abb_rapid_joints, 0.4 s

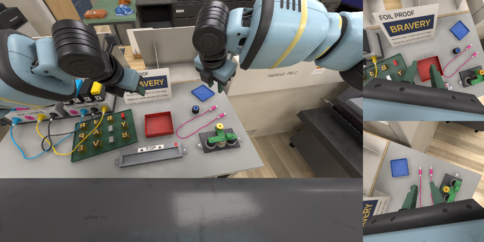R joints 120 23 -94 99 81 -101 120, 515 -123 193, 27 -28 -92, -72 -70 1, 32. L joints 97 44 -66 124 65 -92 57, 487 151 196, 48 -14 -87, -29 -96 0, 33. Torso joints 466. Base. Head 0 54. Camera 148 -2 494, 58 0 -81, 0 -100 0
T_ROB_R: MoveAbsJ [119.8,22.7,-93.5,98.9,80.6,-101.5,119.8], vmax, fine, tool0;
T_ROB_R: g_MoveTo 32.1;
T_ROB_L: MoveAbsJ [96.9,43.9,-66.2,123.7,65.3,-91.9,56.7], vmax, fine, tool0;
T_ROB_L: g_MoveTo 33.0;
Set_torso [465.7];
Set_base [0.0,0.0,0.0];
Set_head [0.0,54.3];

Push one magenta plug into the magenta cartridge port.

T_ROB_R: MoveAbsJ [119.9,22.5,-93.5,98.9,80.6,-101.6,120.0], vmax, fine, tool0;
T_ROB_L: MoveAbsJ [96.9,44.1,-66.1,123.9,65.3,-91.8,56.7], vmax, fine, tool0;
Set_base [2.6,-21.0,-0.6];
Set_head [0.0,54.2];
